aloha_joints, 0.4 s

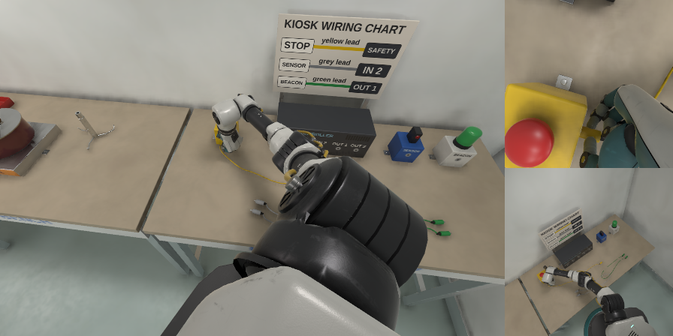R joints 22 43 52 -146 70 -30, 486 -545 41, 72 -6 -69, -69 -20 -70, 1, tips 14 35 106, 18 58 109, 6 45 63, -10 43 56, -22 42 51. Torso joints 433. Base. Head -57 53. Camera 32 -64 727, 33 -50 -80, -84 -55 0
[0.391, 0.751, 0.900, -2.540, 1.227, -0.529, 0.01, 0.014, 0.035, 0.106, 0.018, 0.058, 0.109, 0.006, 0.045, 0.063, -0.010, 0.043, 0.056, -0.022, 0.042, 0.051, 0.433, 0.000, 0.000, 0.000, -0.988, 0.925]

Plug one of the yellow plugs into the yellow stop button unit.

[0.376, 0.759, 0.913, -2.537, 1.203, -0.549, 0.00, 0.021, 0.056, 0.092, 0.023, 0.035, 0.092, 0.006, 0.045, 0.063, -0.010, 0.043, 0.056, -0.021, 0.041, 0.052, 0.433, 0.000, 0.000, 0.000, -0.988, 0.925]
